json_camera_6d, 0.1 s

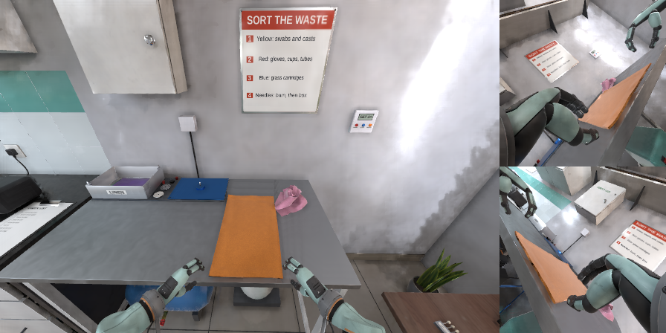R 122 329 506, -33 37 87, -39 -89 23, 32, tips 13 18 104, 17 62 105, 3 62 105. L -160 333 507, 35 38 86, -40 89 -22, 32, tips 13 -17 105, 18 -62 105, 4 -62 105. Base. Head 1 27. Camera 596, 0 -87 -50
{"right": {"position": [0.122, 0.329, 0.506], "rotation": [-0.860, 0.256, -0.441, -0.386, -0.892, 0.235], "gripper": 0.032, "thumb": [0.013, 0.018, 0.104], "index": [0.017, 0.062, 0.105], "middle": [0.003, 0.062, 0.105]}, "left": {"position": [-0.160, 0.333, 0.507], "rotation": [0.845, 0.264, -0.464, -0.401, 0.888, -0.224], "gripper": 0.032, "thumb": [0.013, -0.017, 0.105], "index": [0.018, -0.062, 0.105], "middle": [0.004, -0.062, 0.105]}, "base": [0.000, 0.000, 0.000], "head": [0.025, 0.473]}

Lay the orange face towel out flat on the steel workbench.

{"right": {"position": [0.116, 0.323, 0.516], "rotation": [-0.860, 0.252, -0.443, -0.386, -0.890, 0.242], "gripper": 0.032, "thumb": [0.013, 0.018, 0.104], "index": [0.017, 0.062, 0.105], "middle": [0.003, 0.062, 0.105]}, "left": {"position": [-0.152, 0.327, 0.519], "rotation": [0.841, 0.270, -0.470, -0.412, 0.882, -0.230], "gripper": 0.031, "thumb": [0.013, -0.018, 0.105], "index": [0.018, -0.060, 0.105], "middle": [0.004, -0.061, 0.105]}, "base": [0.000, 0.000, 0.000], "head": [0.027, 0.474]}
